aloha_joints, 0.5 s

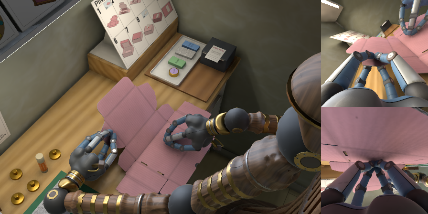R joints -15 -26 -16 119 -17 -44 -31, 490 2 824, 73 25 -64, 20 81 55, 0, tips 0 -7 179, 9 2 180, -1 10 181, -11 1 179. L joints 13 20 11 57 82 -109 -13, 648 153 897, 5 -100 1, -100 -5 2, 6, tips 0 12 179, 12 0 178, -1 -14 179, -13 -2 179. Torso joints 459. Base. Camera 122 736 1983, 32 -56 -77, -85 -53 4
[0.223, 0.356, 0.183, 0.987, 1.434, -1.895, -0.230, 0.03, 0.000, 0.012, 0.179, 0.012, 0.000, 0.178, -0.001, -0.014, 0.179, -0.013, -0.002, 0.179, -0.256, -0.458, -0.274, 2.083, -0.300, -0.775, -0.546, 0.00, 0.000, -0.007, 0.179, 0.009, 0.002, 0.180, -0.001, 0.010, 0.181, -0.011, 0.001, 0.179, 0.459, 0.000, 0.000, 0.000]

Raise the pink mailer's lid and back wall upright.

[0.211, 0.253, 0.195, 1.197, 1.499, -1.923, -0.431, 0.10, 0.000, 0.018, 0.179, 0.018, 0.000, 0.178, 0.000, -0.021, 0.178, -0.021, 0.000, 0.179, -0.255, -0.456, -0.276, 2.074, -0.303, -0.773, -0.543, 0.00, 0.000, 0.018, 0.162, -0.027, 0.000, 0.153, 0.000, -0.027, 0.153, 0.023, 0.000, 0.154, 0.459, 0.000, 0.000, 0.000]
